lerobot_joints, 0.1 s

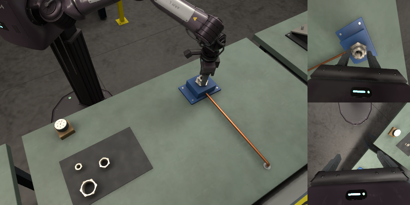R joints 147 8 -103 94 -84 56 172, 375 24 1197, 0 0 -100, 0 100 0, 110. L joints 54 124 -99 57 -66 37 137, -46 780 936, 0 0 -100, -95 -31 0, 51. Torso joints 699. Base. Camera 598 789 1642, -52 -20 -83, -35 94 0
{"right_j1.pos": 147.0, "right_j2.pos": 8.0, "right_j3.pos": -102.6, "right_j4.pos": 93.6, "right_j5.pos": -83.8, "right_j6.pos": 55.9, "right_j7.pos": 172.2, "right_grip.pos": 100, "left_j1.pos": 54.0, "left_j2.pos": 124.5, "left_j3.pos": -99.1, "left_j4.pos": 56.8, "left_j5.pos": -65.6, "left_j6.pos": 37.3, "left_j7.pos": 137.4, "left_grip.pos": 46, "t1.pos": 698.9, "forward.pos": 0.0, "left.pos": 0.0, "turn_left.pos": 0.0}

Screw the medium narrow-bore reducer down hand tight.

{"right_j1.pos": 147.0, "right_j2.pos": 8.0, "right_j3.pos": -102.6, "right_j4.pos": 93.7, "right_j5.pos": -83.9, "right_j6.pos": 55.9, "right_j7.pos": 172.2, "right_grip.pos": 100, "left_j1.pos": 53.9, "left_j2.pos": 124.5, "left_j3.pos": -99.0, "left_j4.pos": 57.0, "left_j5.pos": -65.6, "left_j6.pos": 37.3, "left_j7.pos": 137.3, "left_grip.pos": 10, "t1.pos": 698.9, "forward.pos": 0.0, "left.pos": 0.1, "turn_left.pos": 0.0}
